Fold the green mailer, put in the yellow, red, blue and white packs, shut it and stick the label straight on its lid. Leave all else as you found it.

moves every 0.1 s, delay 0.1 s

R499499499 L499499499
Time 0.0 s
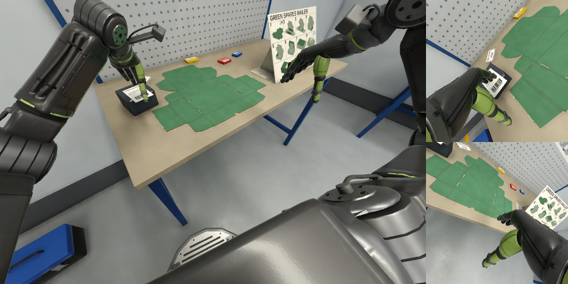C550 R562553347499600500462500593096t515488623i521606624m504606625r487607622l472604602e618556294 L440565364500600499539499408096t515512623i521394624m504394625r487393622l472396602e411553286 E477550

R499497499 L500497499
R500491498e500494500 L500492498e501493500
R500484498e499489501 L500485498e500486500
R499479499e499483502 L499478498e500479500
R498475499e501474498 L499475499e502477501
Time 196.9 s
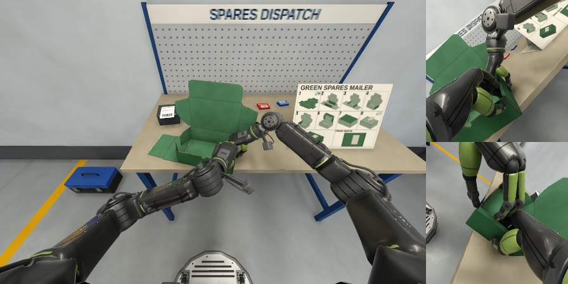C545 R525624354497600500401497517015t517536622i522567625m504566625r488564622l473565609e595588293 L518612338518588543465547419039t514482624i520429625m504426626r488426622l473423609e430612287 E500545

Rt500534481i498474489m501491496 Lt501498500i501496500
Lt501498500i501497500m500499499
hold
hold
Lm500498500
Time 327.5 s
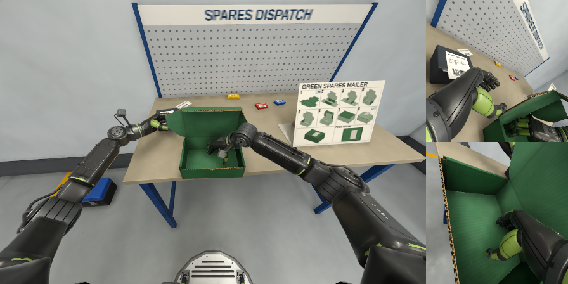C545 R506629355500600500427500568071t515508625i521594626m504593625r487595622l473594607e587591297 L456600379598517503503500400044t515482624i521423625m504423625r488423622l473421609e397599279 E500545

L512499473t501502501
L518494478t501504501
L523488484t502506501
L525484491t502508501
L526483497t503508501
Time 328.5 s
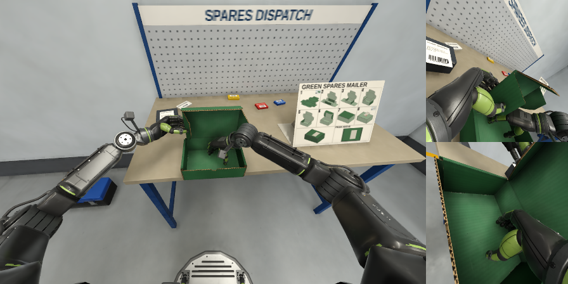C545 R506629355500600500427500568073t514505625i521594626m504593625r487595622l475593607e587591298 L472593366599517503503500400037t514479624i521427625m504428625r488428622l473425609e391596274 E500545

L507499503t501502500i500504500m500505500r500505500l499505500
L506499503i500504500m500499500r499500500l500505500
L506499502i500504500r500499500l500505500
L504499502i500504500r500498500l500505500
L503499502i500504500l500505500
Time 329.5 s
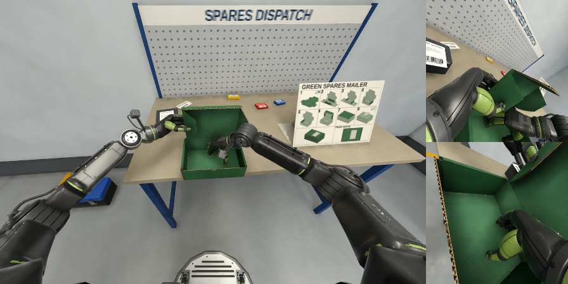C545 R506629355500600500427500568073t514505625i521594626m504593625r487595622l474593607e587591298 L475592369599517503503500400030t515477624i521434625m504431624r487432622l472434609e393596277 E500545

L501498502t500494499i500505499r500501500
L501498502r500501500l500501500
Lt500493499i500505500m500501500l500501500
L500499500t500497500i500502500
L499499500t500501500i500499500m500499500r500499500l500499500
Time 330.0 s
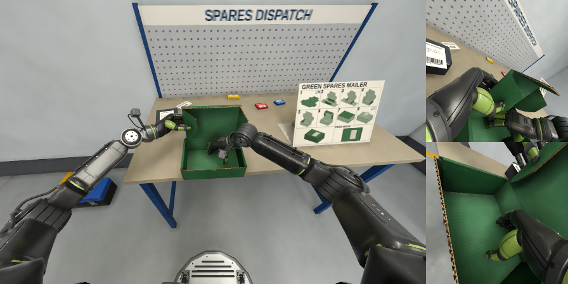C545 R506629355500600500427500568073t514505625i521594626m504593625r487595622l474593607e587591298 L475592370599517503503500400026t515476624i521436624m504433624r487433622l473435609e394596278 E500545

L498500499t500504500i500496500m500497500r500497500l500497500
L497501499t500505500i500494500m500495500r500495500l500495500
L494501498t500510500i500487500m500488500r500487500l500485500
L488501497t500515500i500484501m500486501r500486500l500483500
L483500495t500515500m500488501r500488500
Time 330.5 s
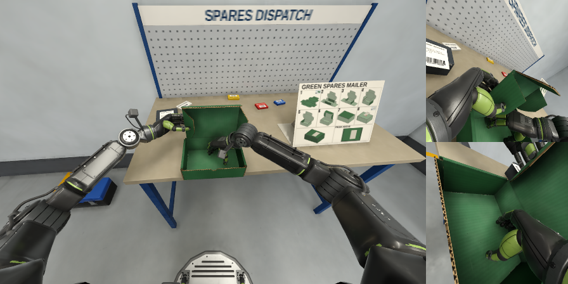C545 R506629355500600500427500568073t514505625i521594626m504593625r487595622l474593607e587591298 L472593369599517503503500400044t515484624i521426625m504425625r487424622l473425610e392597276 E500545

L482500494t500512499i500493500e491497490
L486500495l500496500
L494499498t501500500
Lt500495501i500499500
Lt500494501
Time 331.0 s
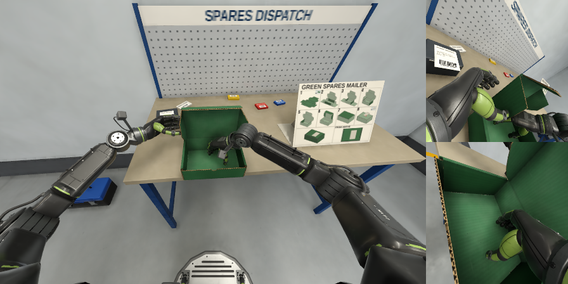C545 R506629355500600500427500568073t514505625i521594626m504593625r487595622l474593607e587591298 L465593367599517503503500400067t515498623i521416625m504416626r487415622l473414609e390596272 E500545

Lt500494501
Lt500496500
Lt500497500
L502499500
hold
L502500500
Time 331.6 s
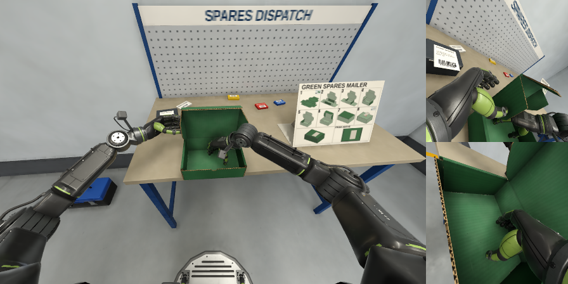C545 R506629355500600500427500568073t514505625i521594626m504593625r487595622l474593607e587591298 L465593368599517503503500400060t515491624i521416625m504416626r487415622l473413609e390596273 E500545

hold
hold
L479499497t499500500
R504507500 L459499494500500501500t500507500i500494500m500494500r500494500l500497500
R508507508 L463499492503501504500t500510500i500490500m500490500r500490500l500494498
R514507517 L480498491507503508500
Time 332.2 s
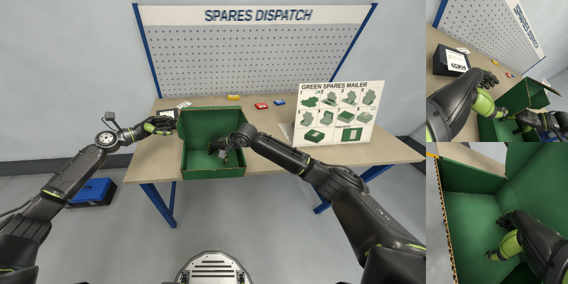C545 R507629356500600500427500568074t515505625i521594626m504593625r487595622l475593607e587591298 L453593366598519503502502400070t515496625i521411625m504411626r487410622l473410609e387596268 E500545

R517507522 L493499492509504512500l500494498
R518507523 L500498492510504514500
R517507523500499500500l497503499 L503498491510505514500
R517507523 L503499491510505514500
R516507522 L503499490510504514500
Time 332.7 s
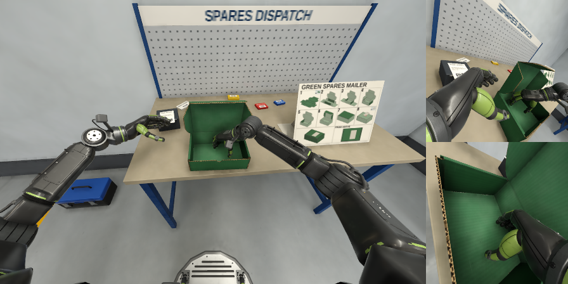C545 R513629367500600500426500567074t516505625i521594626m504593625r487595622l475592608e586589300 L450594361592540500493517402080t515501624i521406625m504406626r487406622l473404607e384593266 E500545

R516507520e497495505 L502499490510504514500
R512507512 L503499490510505514500
R507507505 L503498490511505514500e493490497
L503498490511504514500e492489496
L503499490510504514500e493490496
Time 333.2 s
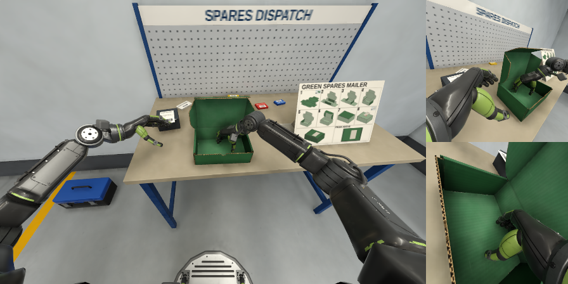C545 R517629374500600500426500567074t516505625i521594626m504593625r487595622l476592608e585586302 L451594356578563504478533408080t515501624i521406625m504406626r487406622l473404607e380589265 E500545

L503499490510505514500
L503499490510505514500
L504500490510505514500
L504500490511504514500
L504499490511504514500
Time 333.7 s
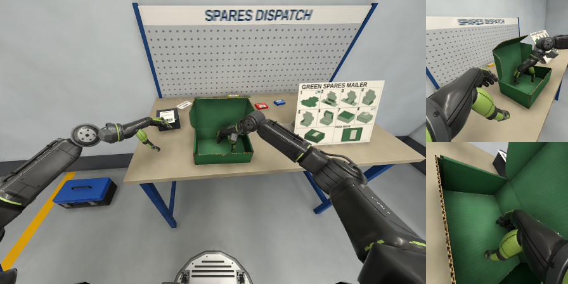C545 R517629374500600500426500567074t516505625i521594626m504593625r487595622l476592608e585586302 L451595351559580512460541418080t515501624i521406625m504406626r487406622l473404607e377584263 E500545

L503499489510505514500
L503500489510505514500
L504500489510504514500
L504500490510504513500
L503500490510504512500
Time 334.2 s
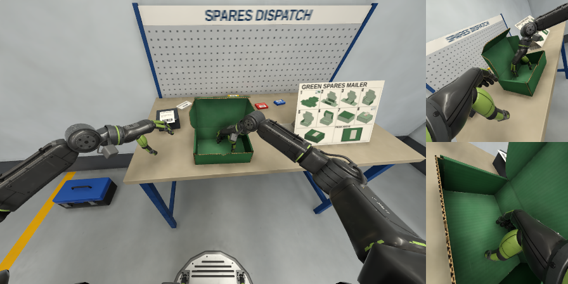C545 R517629374500600500426500567074t516505625i521594626m504593625r487595622l476592608e585586302 L452596345536590526441544432080t515501624i521406625m504406626r487405622l473404607e374579260 E500545

L502500494506503508500
L502500498
hold
hold
R500487492
R498466485499501500500
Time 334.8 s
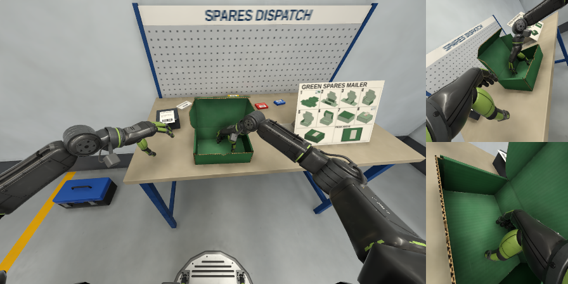C545 R517629374500600500426500567074t516504625i521594626m504593625r487595622l475592608e585586302 L452596344531590530436543436080t515501624i521406625m504406626r487405622l473404607e373578259 E500545

R497449485t500497499
R501448484501500501500
R509457475504499504500t500499500
R518468465507499508500 L501498498
R527478460509499511500
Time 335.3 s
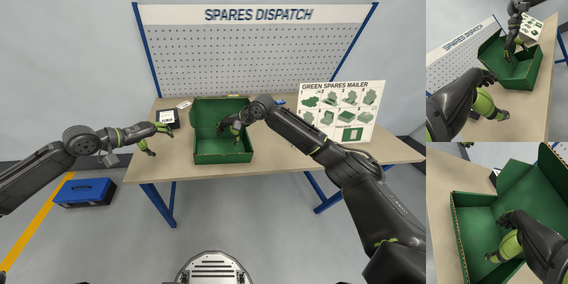C545 R518605363496600504426494568080t515499624i521594626m504594625r487595622l472595607e598580297 L452596343531590530436543436080t515501624i521406625m504406626r487405622l473404607e373577258 E500545

R534482460510499513500e552502453
R540485464510499513500
R544488471510500512500
R548492478509503511500
R547494486507505509500
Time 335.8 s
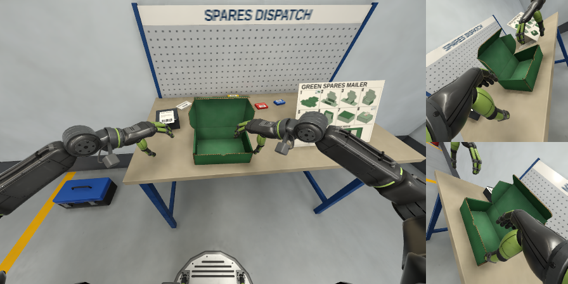C545 R537597345475594524431465563079t515499624i521594626m504594625r487595622l472595607e623577267 L451596344531590530436543436080t515501624i521406625m504406626r487405622l473404607e373578258 E500545

R530497493504504505500
R511499498
hold
R499499500
hold
